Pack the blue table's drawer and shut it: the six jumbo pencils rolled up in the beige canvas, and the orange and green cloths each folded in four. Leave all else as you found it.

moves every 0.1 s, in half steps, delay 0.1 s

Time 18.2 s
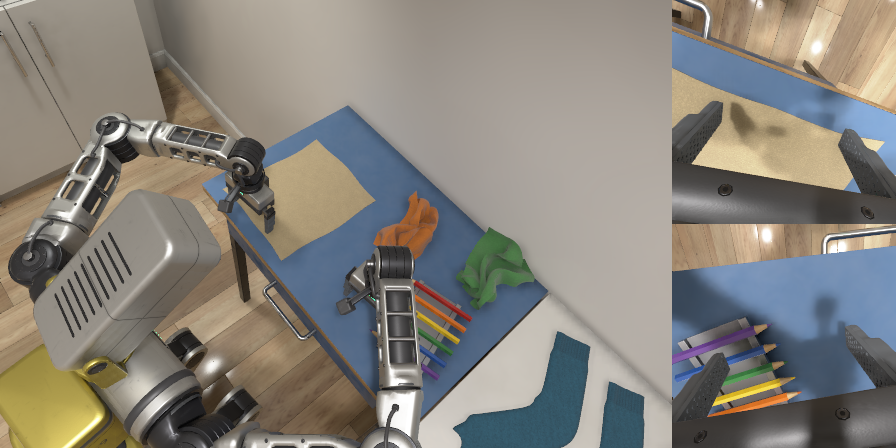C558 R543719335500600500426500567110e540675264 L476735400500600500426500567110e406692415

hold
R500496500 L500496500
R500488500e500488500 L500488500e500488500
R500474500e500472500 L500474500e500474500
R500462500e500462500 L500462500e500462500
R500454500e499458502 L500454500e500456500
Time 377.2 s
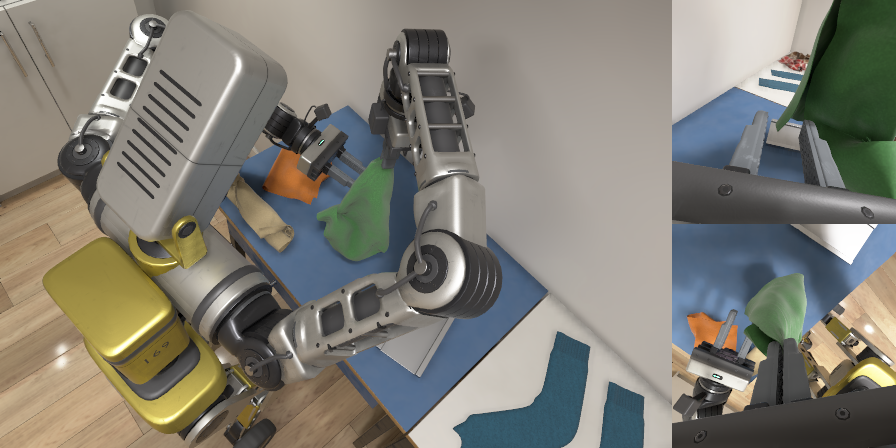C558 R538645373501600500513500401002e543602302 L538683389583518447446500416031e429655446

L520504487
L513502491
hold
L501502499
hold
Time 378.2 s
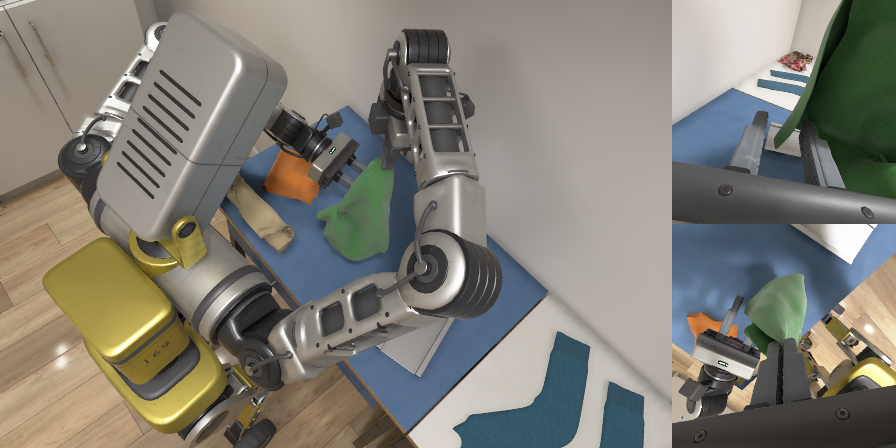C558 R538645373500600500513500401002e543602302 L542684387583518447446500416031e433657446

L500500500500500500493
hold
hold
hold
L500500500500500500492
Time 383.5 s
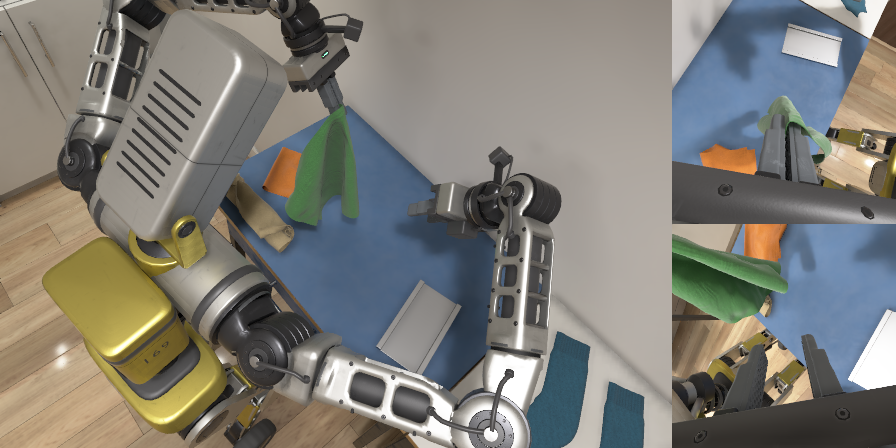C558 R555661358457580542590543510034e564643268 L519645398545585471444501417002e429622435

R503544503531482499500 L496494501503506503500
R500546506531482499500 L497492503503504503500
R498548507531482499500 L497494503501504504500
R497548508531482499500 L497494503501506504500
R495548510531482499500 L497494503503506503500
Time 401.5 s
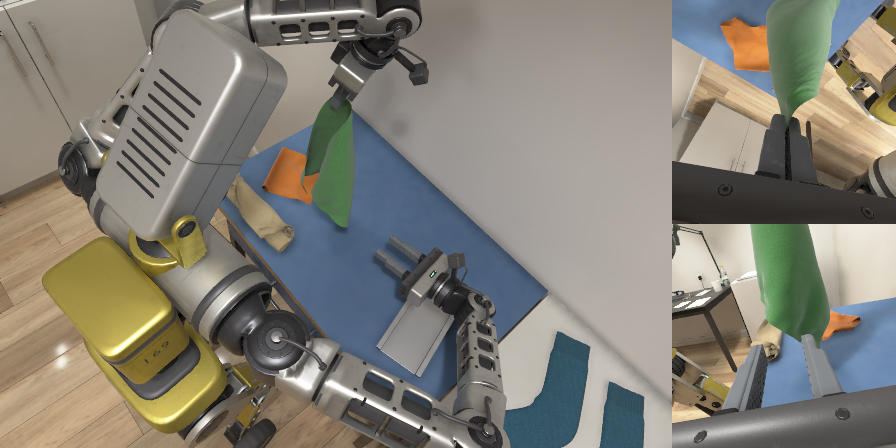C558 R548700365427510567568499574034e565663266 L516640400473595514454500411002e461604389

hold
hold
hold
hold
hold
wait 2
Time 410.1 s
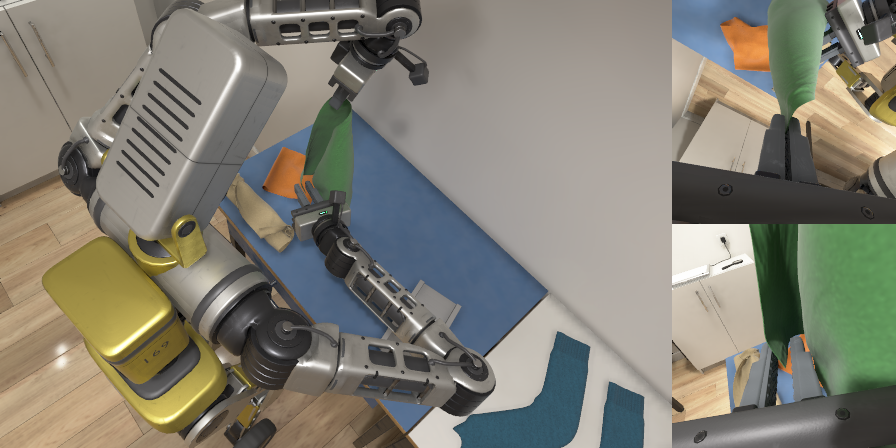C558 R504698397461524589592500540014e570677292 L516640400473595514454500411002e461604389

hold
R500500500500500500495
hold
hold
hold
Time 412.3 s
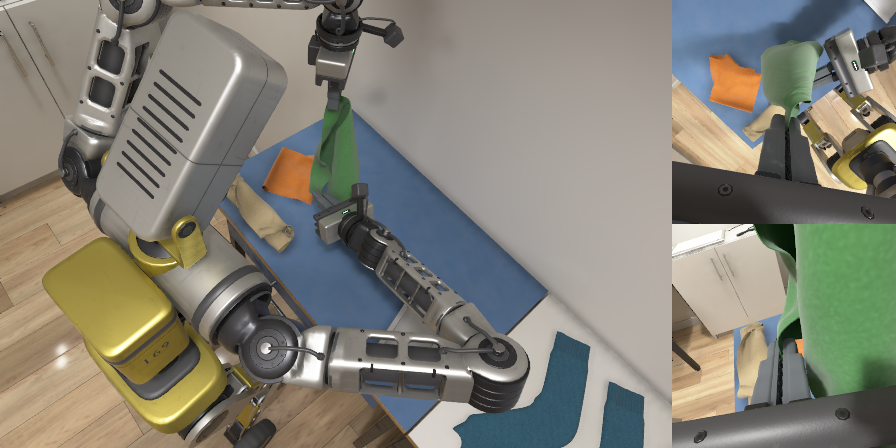C558 R514695391450539577584500554002e570644289 L516643402509599493484494401002e439599407

R522492485490492492500 L500508500485476487500
R522492485492492494500 L500508500485474489500
R522490485492492494500e485464489 L500506500483474491500
R522490485490494492500e491486481 L501508501482474492500
R523492484490494492500e494494478 L500508500483474494500e479510525
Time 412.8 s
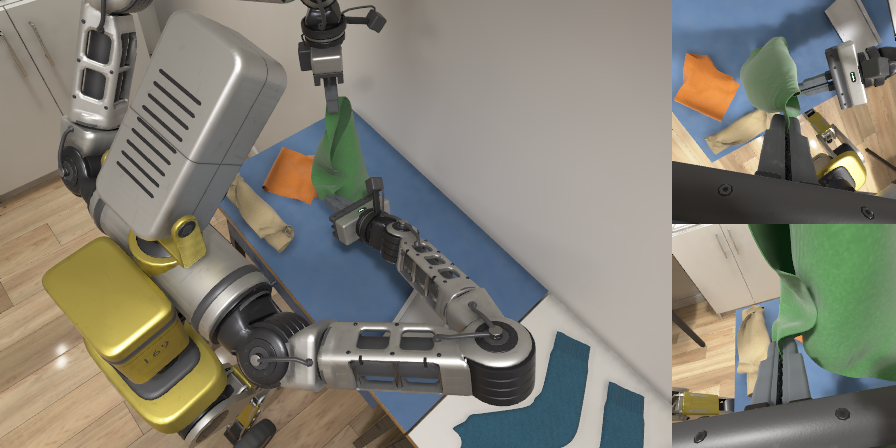C558 R519693387448547571580500560002e565631288 L516645402521596483504481402002e433600411

R523492484490494492500e494494481 L500508500485474495500e482516530
R525492486490494492500e494494484 L501508501483474496500
R522490485490494492500e494492487 L500508500482474498500
R522490485490494492500e494492487 L500508500482474498500
R522490485490494492500e493494490 L500508500482476498500
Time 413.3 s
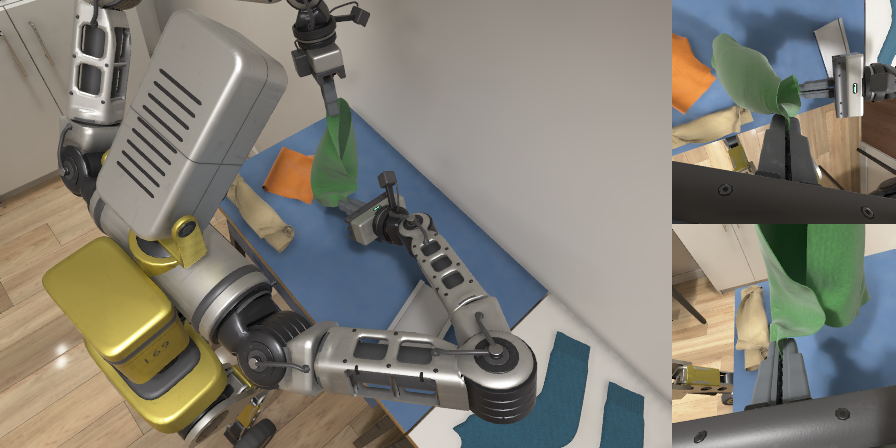C558 R527690382448558562576500565002e563629282 L516647402531591473530463412002e427602418

R522490485490496492500e493494490 L500508500480476499500
R520488487490496492500e495494491 L501508499480474499500
R520488487490496492500e495492494 L501508499480474499500
R520490487492494491500e495492494 L501508499480476499500e485512519
R519490488492496491500 L503508500482478501500e488520525
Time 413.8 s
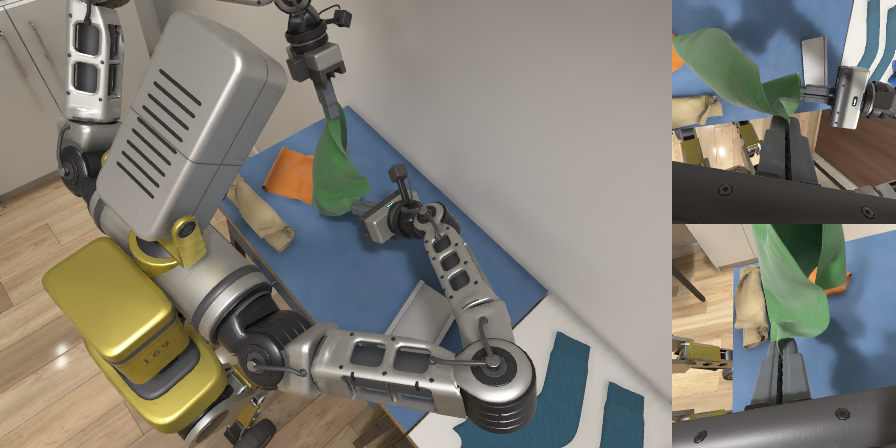C558 R532687378450567554573500568002e562627280 L516650402539585464548448430002e422605421

R513494494 L501504501487486501500
L500502500
R501500499500498500500
R500500500
hold
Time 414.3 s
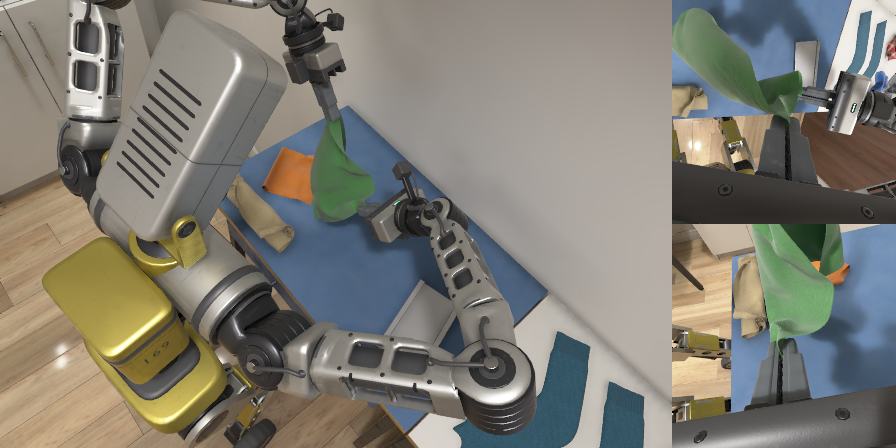C558 R534686377451570552573500569002e561626280 L516650402541583462553444436002e421606423

hold
R504498496497500497500 L500502500494494500500
R515492489492498494500e497496497 L501506499484484501500
R520488490490496492500e499498496 L501508499479478500500
R522490488492496491500e497496500 L504508499476478500500
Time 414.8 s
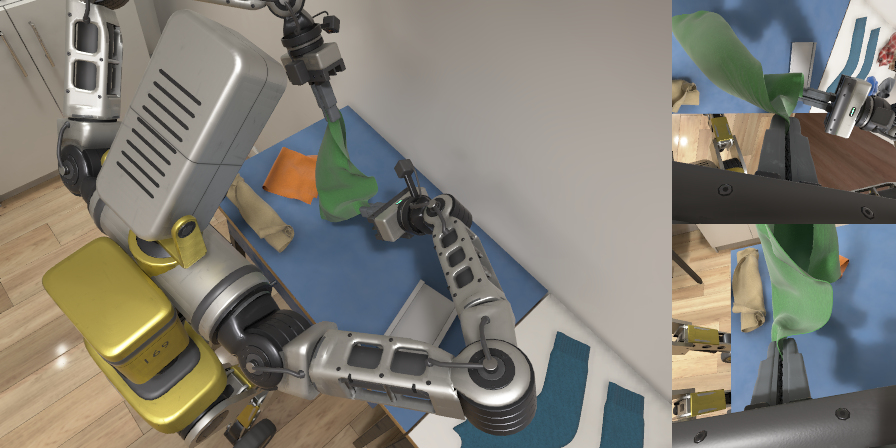C558 R537685376453574548572500570002e561626279 L517652402545579459559439447002e420607425

R522490488491496490500e496492501 L503508500477478502500
R519488488491496490500e496492501 L501510499476478503500
R519488488491496490500e497494503 L503508500476478503500
R520488487489498491500e497494503 L503508500476480503500
R522488488489498491500e498494504 L504508499476480503500
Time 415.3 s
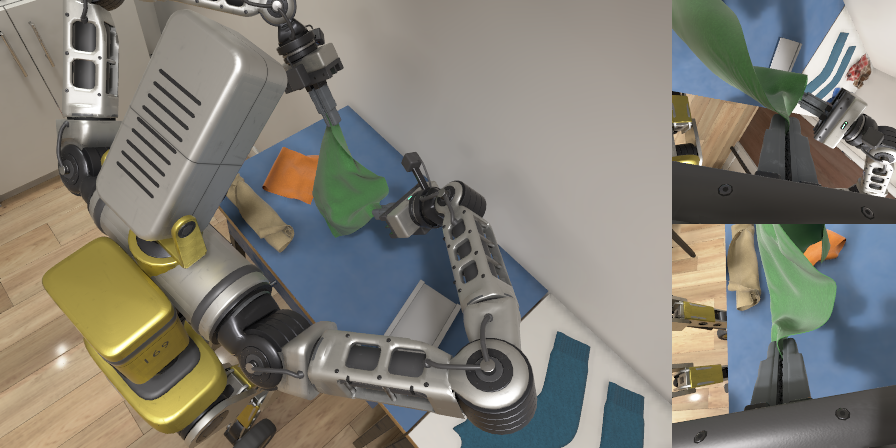C558 R543682372459582540570500572002e560624279 L518654401553570452569431476002e417610428

R520488490491496490500e498494504 L503508500476480503500
R520488490489498488500e497494506 L503508500474482504500
R517488489489498488500e497494506 L503510500474482504500
R520488490491498490500e497494506 L503510500474482504500
R520486490491498490500e498494507 L501508499474484504500
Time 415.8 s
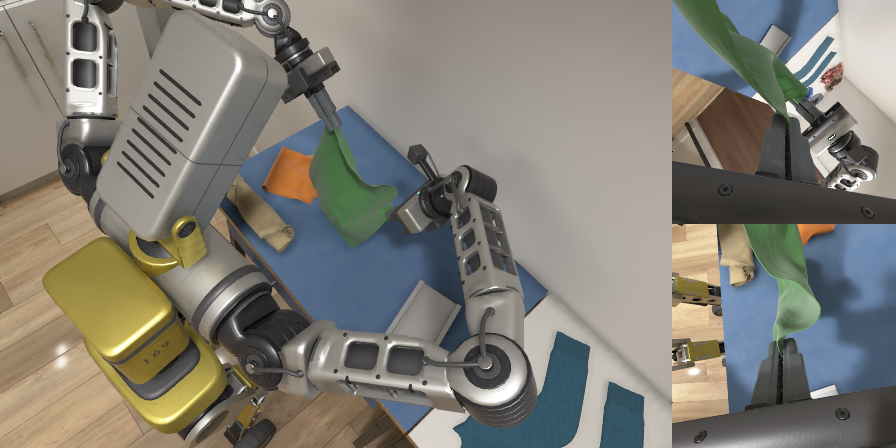C558 R548678369467589531568500573002e559623281 L518656401559560446573432506002e414614431

R520486490489498488500e498494507 L503508500473484506500
R519488488489498488500e498492507 L503508500473484506500
R520488490489500488500e498492507 L501508499471486504500
R522488488489500488500e497492508 L501510499471486504500
R519488488489500488500e498494510 L501510499473486506500
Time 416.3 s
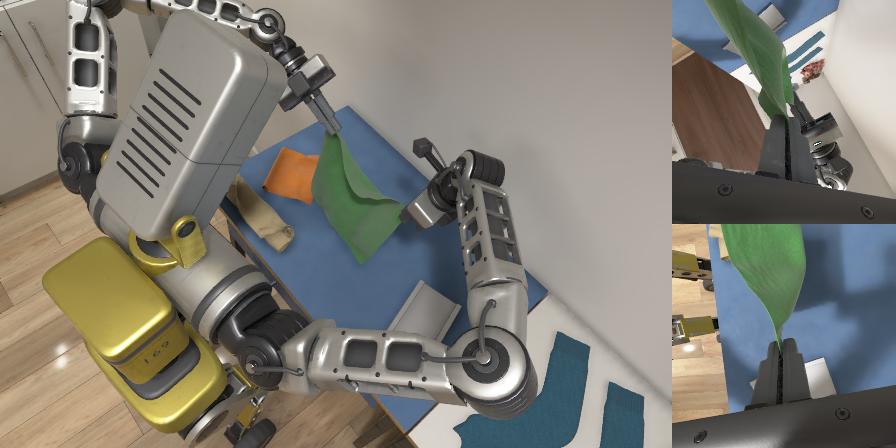C558 R554675366477595521568500574002e558621283 L519659401565547441574441534002e412620435

R520486490488500487500e498494510 L501508499471488507500
R520486487488500487500e498492513 L503508497471488507500
R522486488488498487500e497492511 L501510499471488507500
R519486488488500487500e498494513 L500510497473490506500
R517486489489500488500e499496511 L503508497474492504500
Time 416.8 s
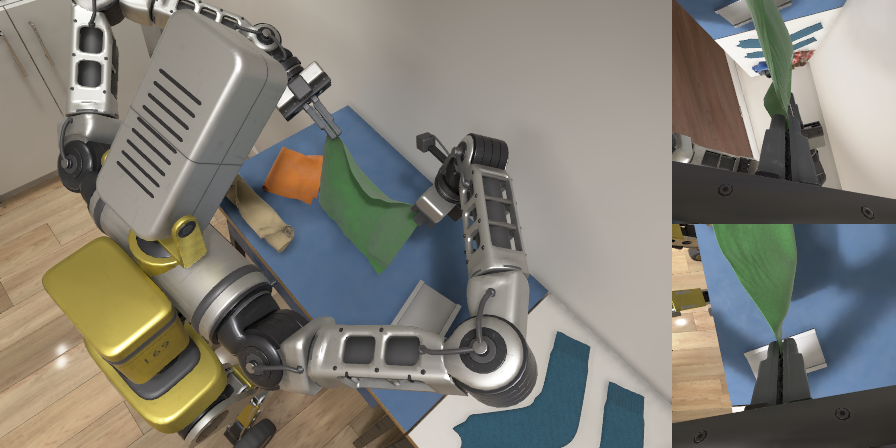C558 R559671363488599511567500574002e558619285 L519661401569536437572457554002e411624438

R515488492491500490500e498496510 L503506497477494505500
R513492494492500491500e500498508 L501506499483496505500
R509494495495500494500e503502506 L500504500489496502500
R504496496e506506503 L500502500493498501500
R501498499499500499500e504506502 L500502500496500501500
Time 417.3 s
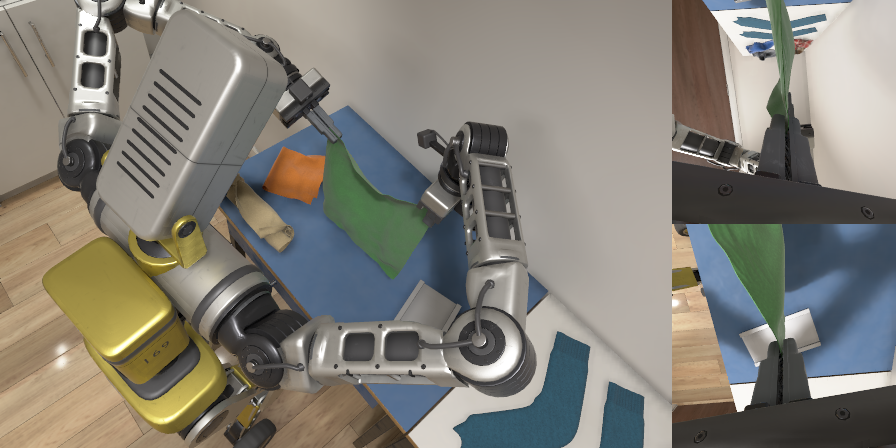C558 R563668361496600504568500574002e558619287 L520663400571528435570469564002e411630441

hold
L500500500
hold
hold
hold
hold
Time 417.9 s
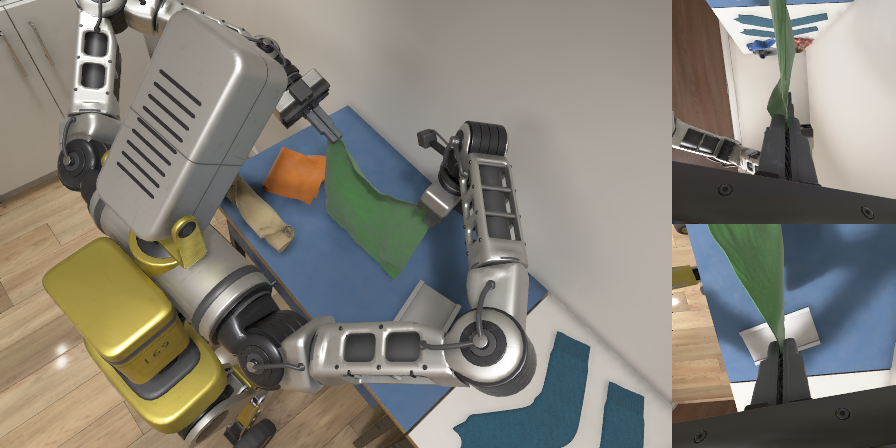C558 R563668361496600504568500573002e558619287 L520663400571528435571470564002e411631441

hold
hold
hold
hold
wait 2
B495500500
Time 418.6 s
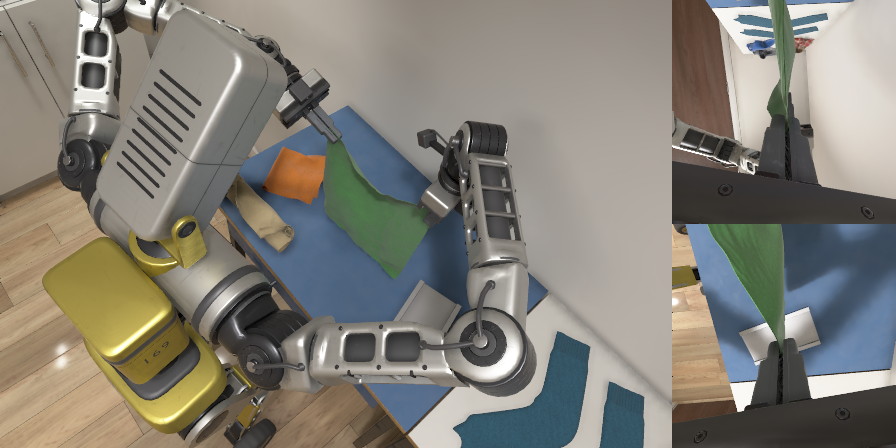C558 R563668361496600504568500573002e558619287 L520663400571528435571470564002e411631441

B483500500
B467500500
B454500500
B448500500
L499500499500498500500 B449500500
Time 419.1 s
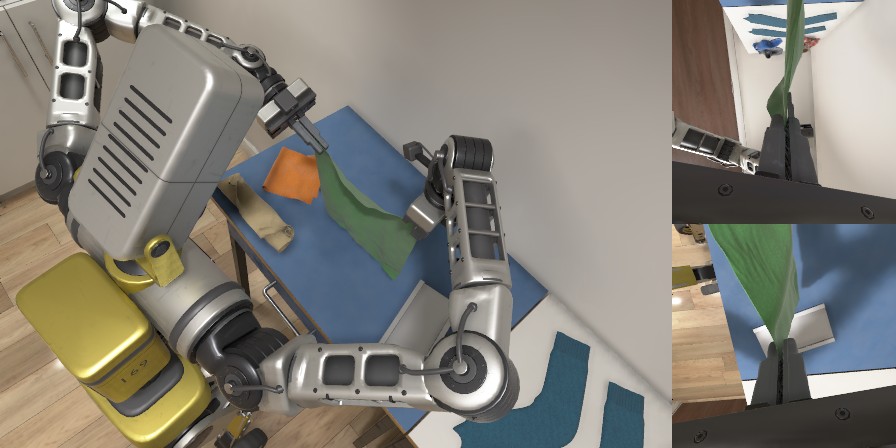C558 R554668352496600503568500573002e550619278 L511663391571528435571470564002e402631431

L501500501 B457500500
B470500500
B486500500
hold
hold
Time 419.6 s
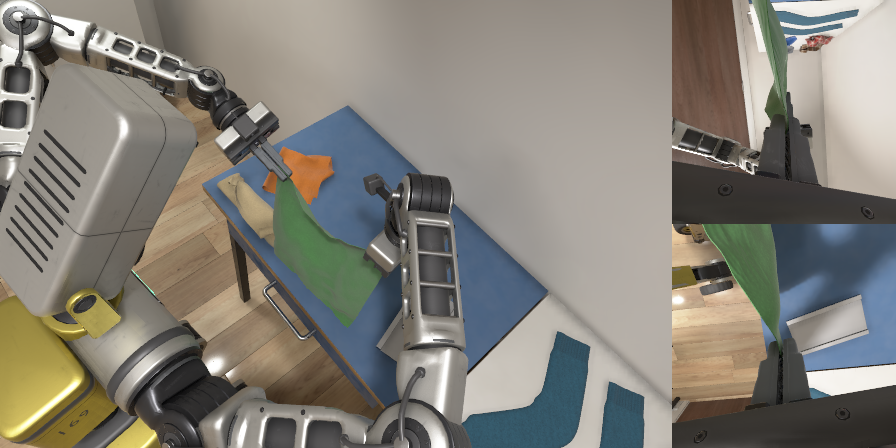C558 R540668336497600504568499573002e536619263 L497663375571528435570470565002e389630416

hold
hold
hold
hold
hold
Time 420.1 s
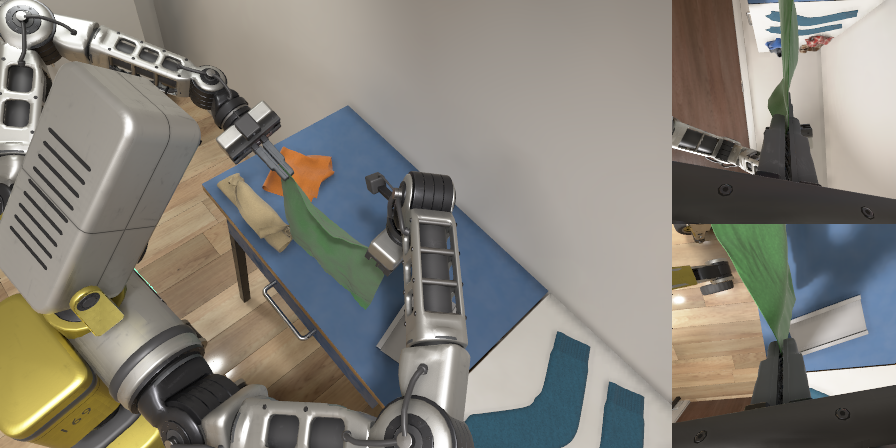C558 R541668337496600504568500573002e536619263 L498663376571528435570470565002e389630417

hold
hold
hold
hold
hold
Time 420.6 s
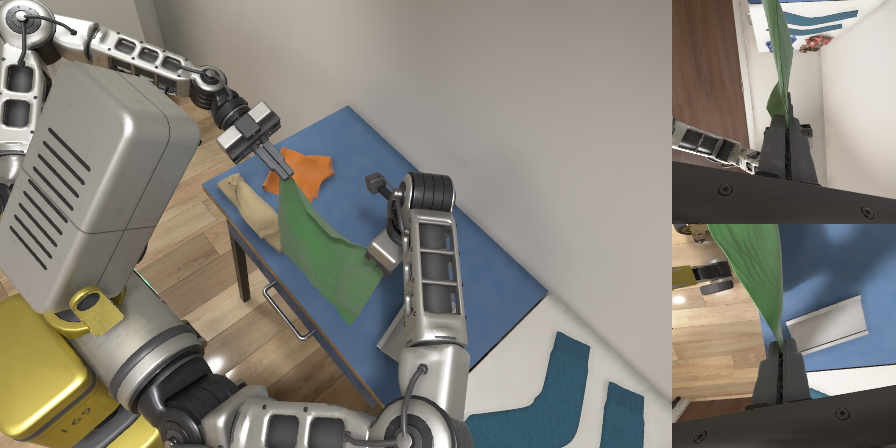C558 R541668337496600504568500573002e536619263 L498663376571528435570470565002e389630417

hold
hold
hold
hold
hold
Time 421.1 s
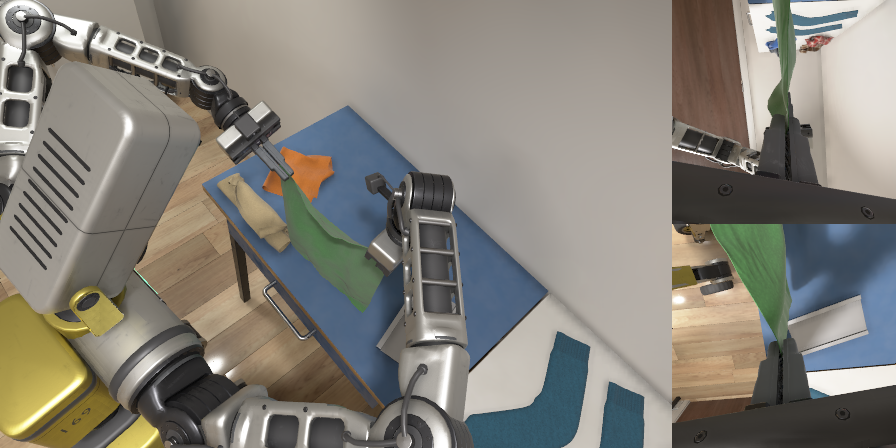C558 R541668337496600504568500573002e536619263 L498663376571528435570470565002e389630417

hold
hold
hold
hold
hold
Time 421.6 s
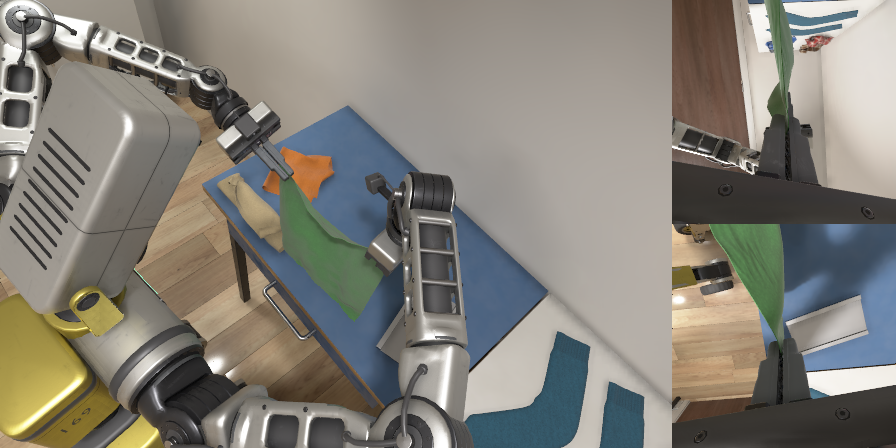C558 R541668337496600504568500573002e536619263 L498663376571528435570470565002e389630417

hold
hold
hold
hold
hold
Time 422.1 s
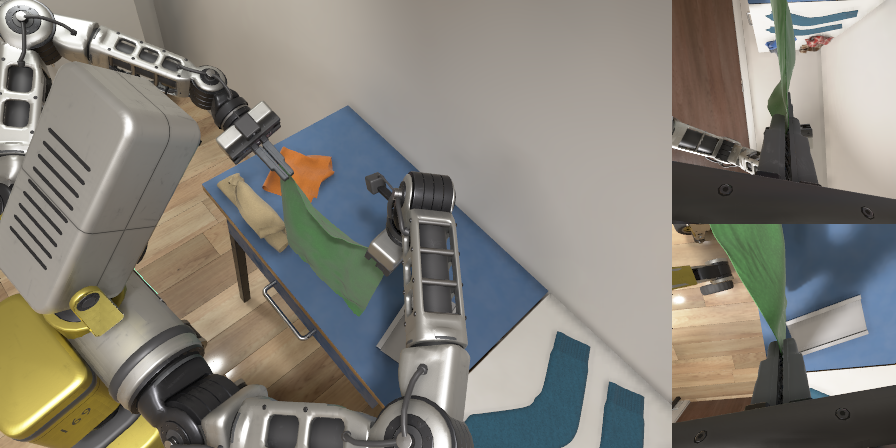C558 R541668337496600504568500573002e536619263 L498663376571528435570470565002e389630417

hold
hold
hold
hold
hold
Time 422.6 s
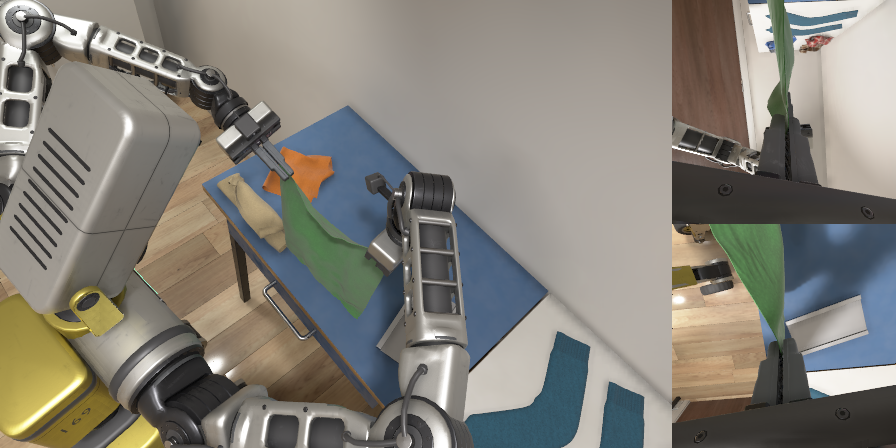C558 R541668337496600504568500573002e536619263 L498663376571528435570470565002e389630417

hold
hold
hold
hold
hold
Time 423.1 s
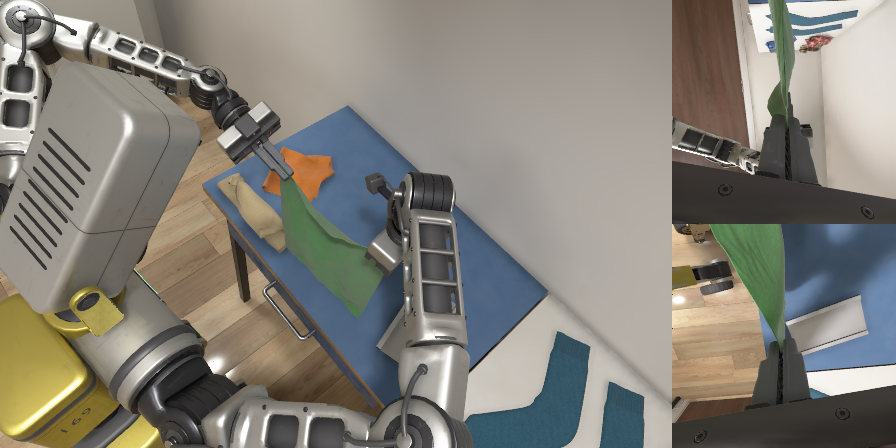C558 R541668337496600504568500573002e536619263 L498663376571528435570470565002e389630417

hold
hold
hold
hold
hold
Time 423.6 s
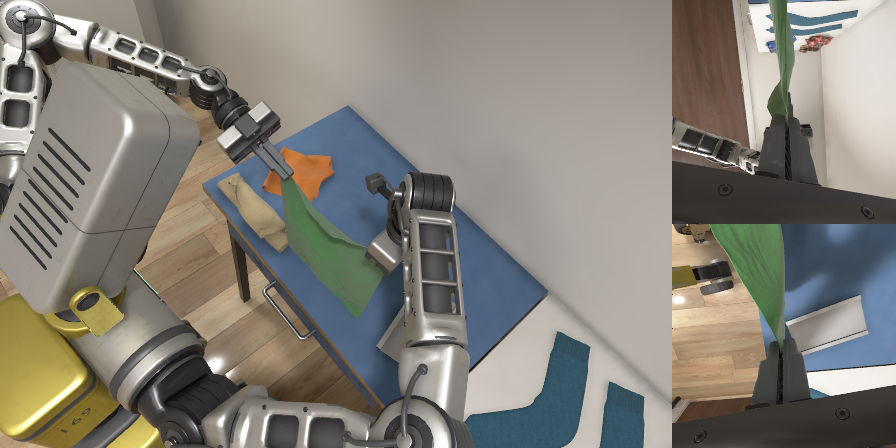C558 R541668337496600504568500573002e536619263 L498663376571528435570470565002e389630417

R500500497 L499502499
R500502492e507512493 L497502494499500501500
R501506486e510520488 L496506490497500503500
R501510480e509520483 L495510486496500504500
R504516478 L495516486496498504500
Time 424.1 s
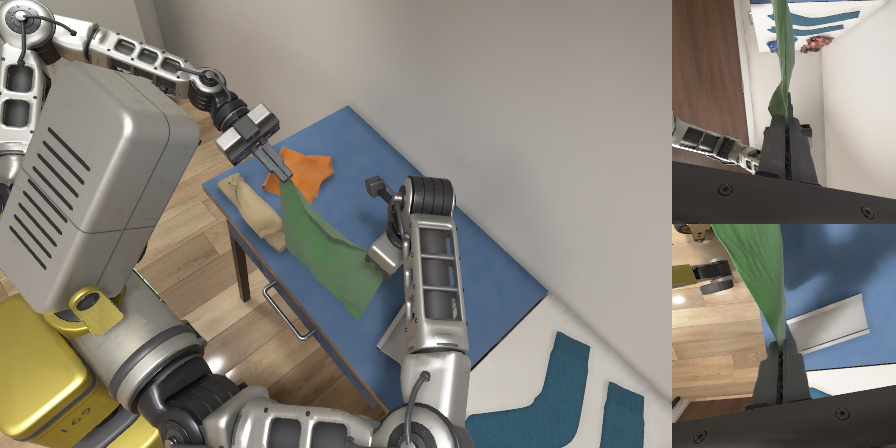C558 R541669335496600504568500573002e538623260 L497664375571528435571472565002e389631417

R508520479 L499520487494498505500
R510526488 L505524493494498505500
R513528496 L507526499494498505500
R513526505 L512526508496498504500
R516522512 L515524513497498503500
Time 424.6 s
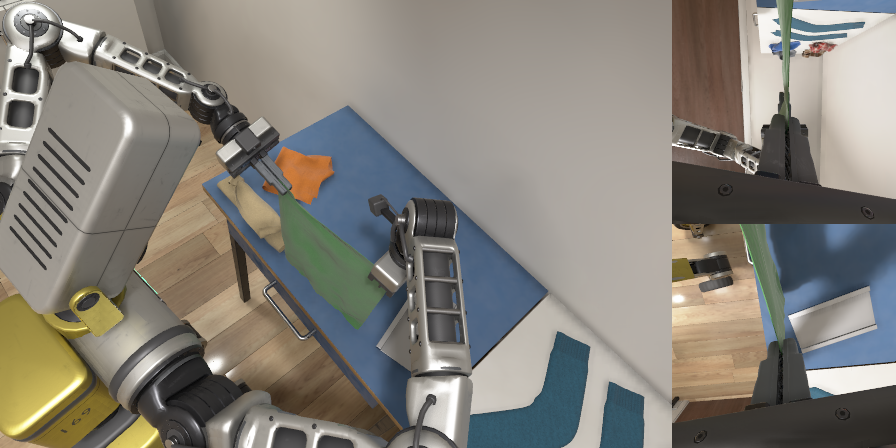C558 R543675331496600504568500573002e539626257 L498669372571527435571478567002e390633418

R519518518e512516519 L518520519
R519516521 L517516522501500501500
R520514522 L519514524503500503500
R520510522 L519512524
R520510522 L520512522501500501500
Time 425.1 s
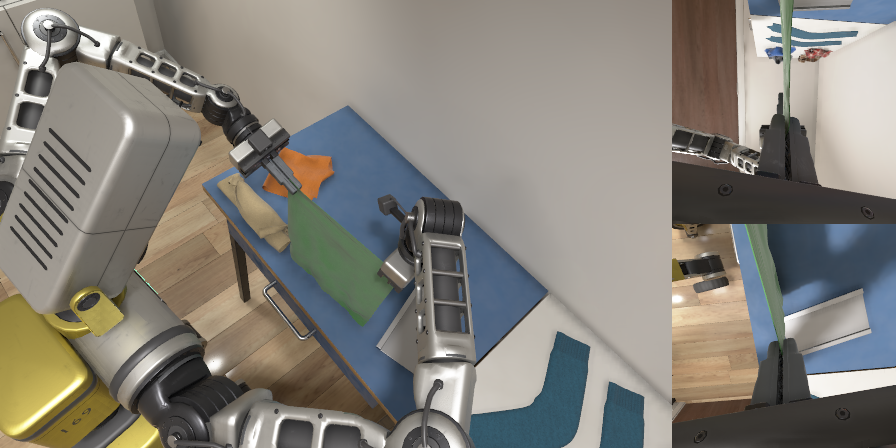C558 R548680336496600504568500573002e542629262 L503675378570529435571480568002e396636419

R520512522 L522510524501500501500
R520512522 L519512524503500503500
R520512522 L519514524
R519514521 L517516522501498501500
R519516521 L517516522503498500500
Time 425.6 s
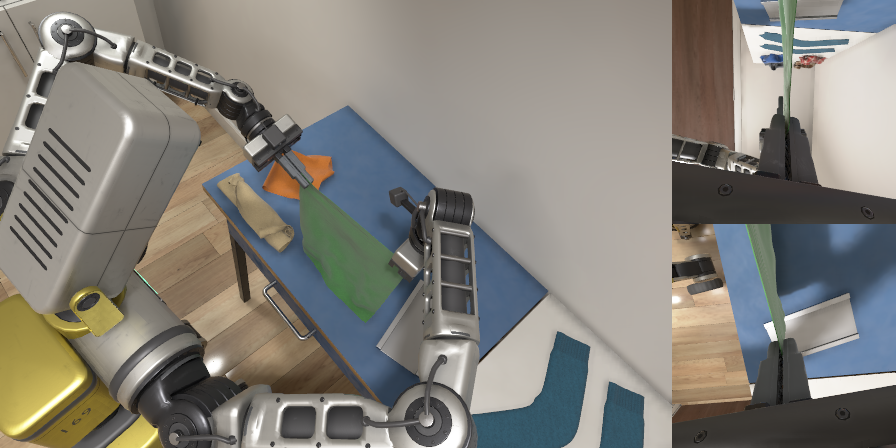C558 R554684343496600504568500573002e543630270 L509678384570531436571480567002e403638419

R519518521 L517516522503500500500
R517518522 L519518521503502500500
R516518521 L516520521504502499500
R516518518 L515518519504500499500
R515516516 L515516519504500499500
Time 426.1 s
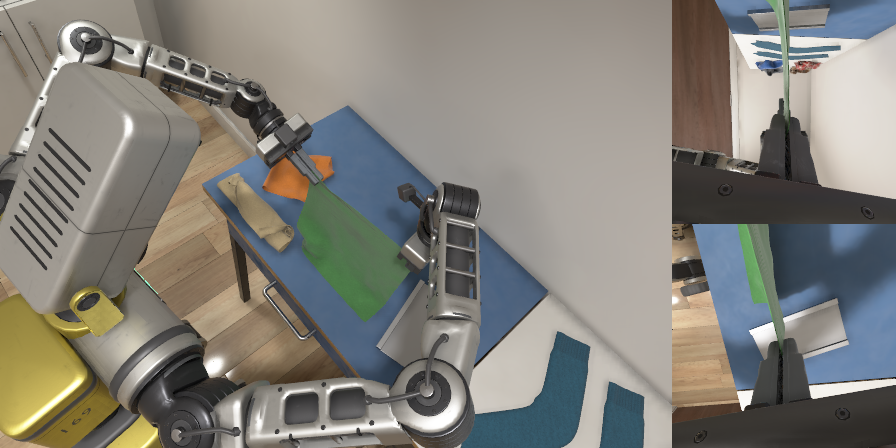C558 R559689348496600504568500573002e544632277 L513684390569533436572478566002e408641419

R513514515 L512516516
R509510510 L507512510503500500500
R505506506 L504506507
hold
hold
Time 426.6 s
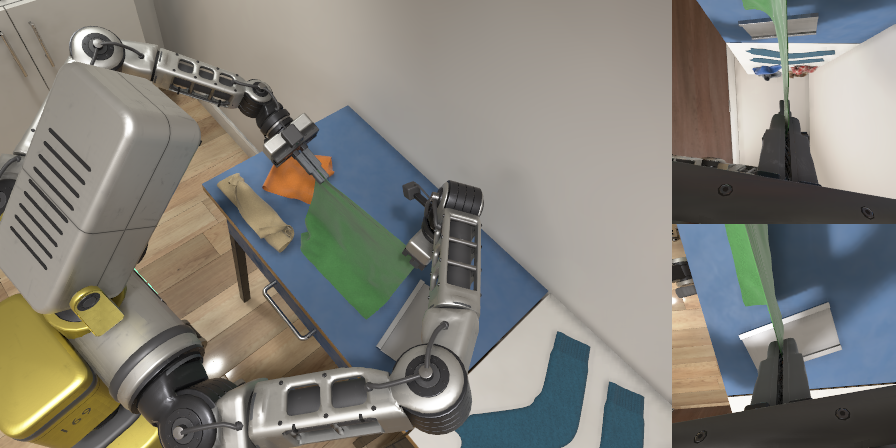C558 R561691351496600504568500573002e544633280 L516687393570534437572476565002e411643419

R500500500
L500500500
hold
hold
hold
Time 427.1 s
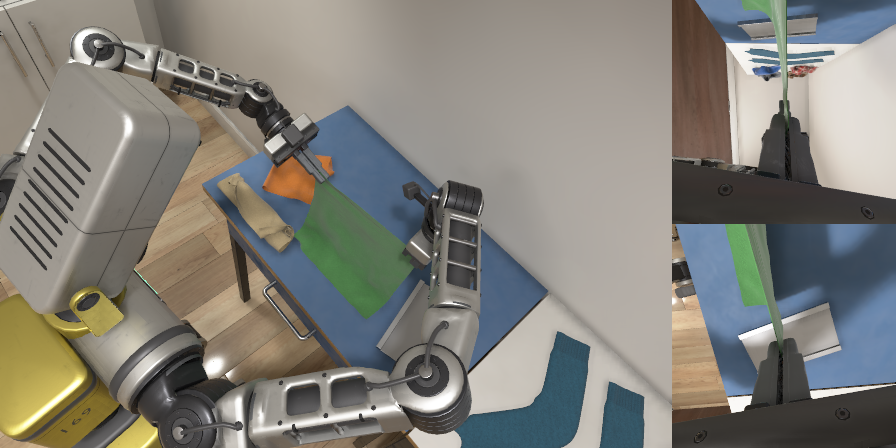C558 R561692351496600504568500573002e544633280 L516687393570534437572476566002e411643419

hold
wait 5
R501502501 L501502504
R504504504 L504504507500502500500
R507508510500502500500 L511508512
R509512513 L515512516499502501500
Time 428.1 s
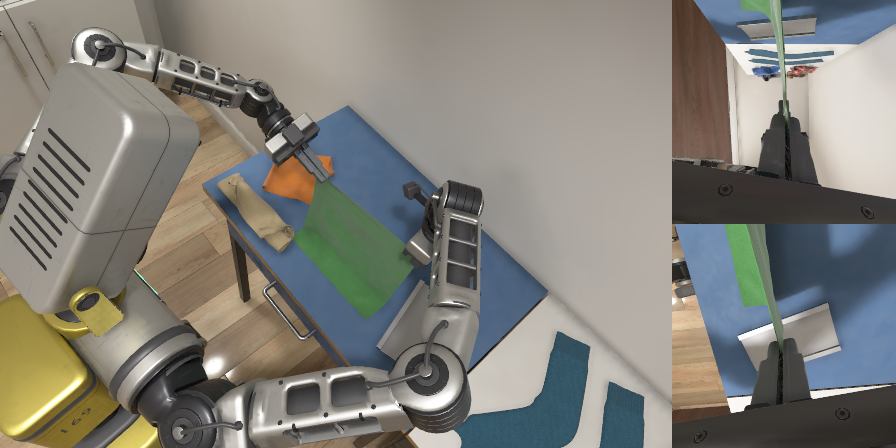C558 R562692352496600504568500573002e545633280 L516687394569534436572476565002e411643419

R512516516500502500500 L516516521499504501500
R513518518500504500500 L519518524
R513520518500504500500e499504525 L520520525499502501500
R512522519500504500500 L519520524499502501500
R513522518 L519522524500504500500
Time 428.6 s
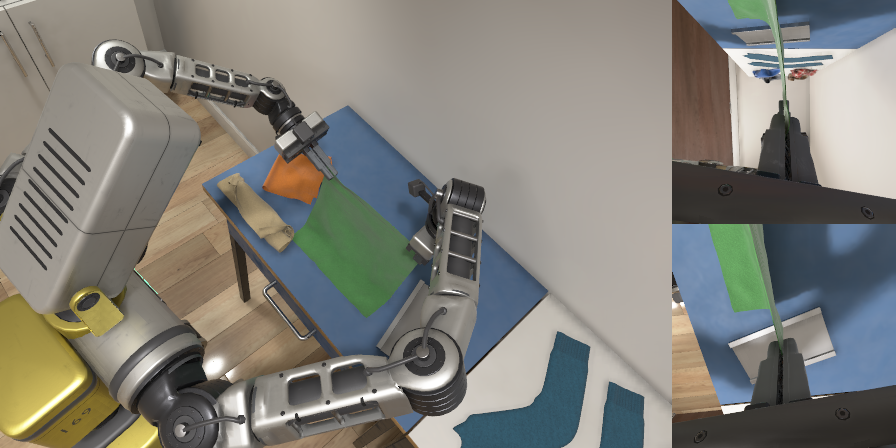C558 R565696356496600504570500571002e545635286 L521691400567534434574477563002e419649418

R513522518500502500500 L519524521
R513522518499504499500 L519524521501502501500
R512522516500504497500 L519524521503504500500
R513522515503504497500 L519524521506506497500
R513524515503502497500 L519526521509506498500
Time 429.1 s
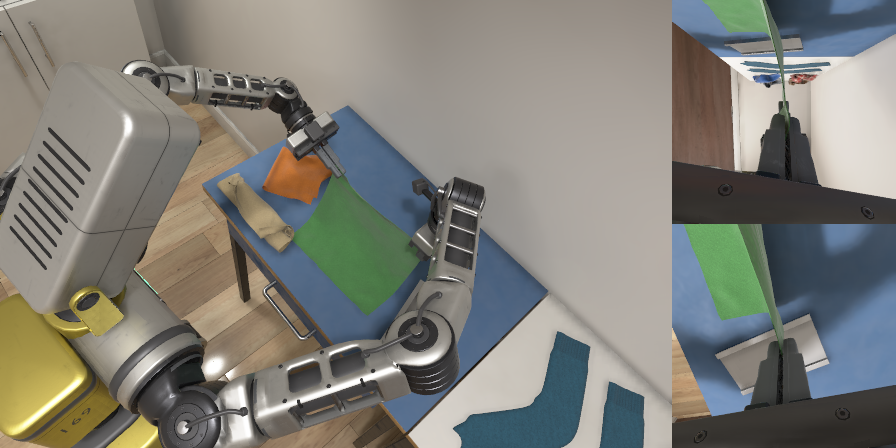C558 R569703362497600504573499568002e544639293 L527699406564535432577476560002e431658414

R512526516504502496500 L516530518513506499500
R508530512506502495500 L512532513517508498500
R501530501508502490500 L501532501520508495500
R492530491509502489500 L492530491523510493500
R484524485510500491500 L482526486524510491500
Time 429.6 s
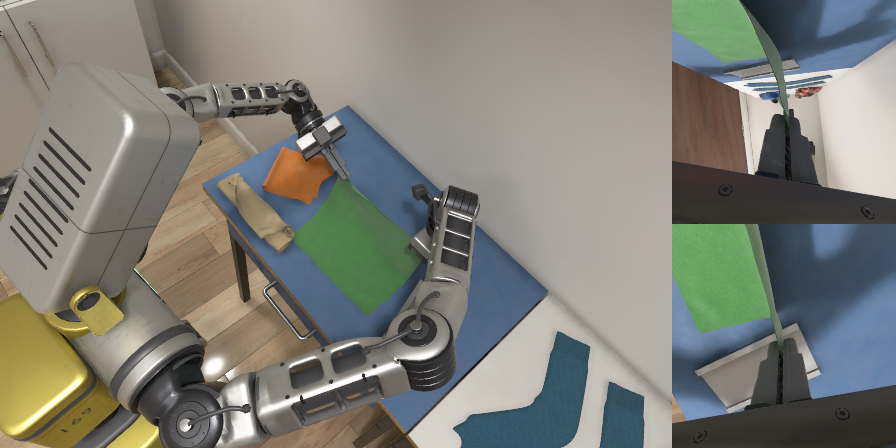C558 R571711364503600509574492567002e546642291 L530707409560543433580465549002e437663410

R482522484510500491500e511506455 L480524483524510494500
R481520482510500488500e511510455 L477522481524512494500
R480522481509500489500e506502462 L477522481526514493500
R478520482509500492500e506508465 L478520482526514493500
R480520481509500492500e507518464 L478518482524514494500
